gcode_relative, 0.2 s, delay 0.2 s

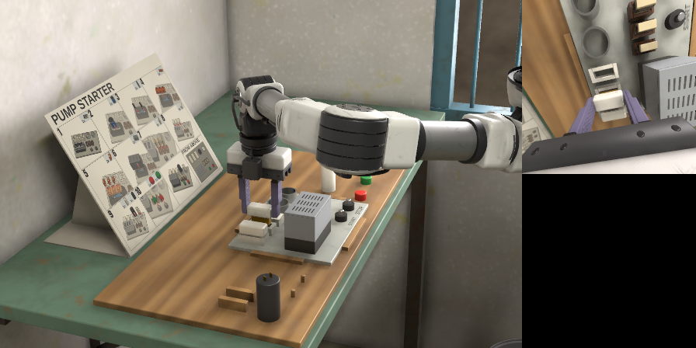R 725 76 70, 0 0 -100, -99 -16 0, 49. Camera -35 1311 791, 48 -78 -41, -86 -51 -3

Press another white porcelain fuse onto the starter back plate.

G91 G1 X-0.4 Y0.0 Z-8.4 A0.0 B0.0 C0.0 S40.1
